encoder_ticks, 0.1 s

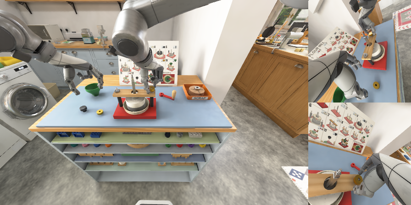R joints 133 35 -102 96 -81 84 -69, 536 22 145, 0 -1 -100, 85 -52 0, 22, tips 14 24 134, 16 78 135, 7 47 80, -11 43 71. L joints 132 98 -111 131 116 -51 5, 504 281 157, 0 0 -100, -67 74 0, 70, tips 12 -8 134, 26 -93 136, 7 -94 135, -11 -43 71. Torso joints 554. Camera 140 3 383, 77 1 -63, 2 -100 0
3561,2451,886,3136,1132,3009,1258,22,14,24,134,16,78,135,7,47,80,-11,43,71,3551,3164,784,3538,3365,1469,2105,70,12,-8,134,26,-93,136,7,-94,135,-11,-43,71,554

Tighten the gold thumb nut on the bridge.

3532,2528,923,3209,1063,2890,1073,22,14,24,134,16,78,135,7,47,80,-11,43,71,3550,3164,784,3537,3365,1469,2105,69,12,-8,134,26,-93,136,7,-94,135,-11,-43,71,553
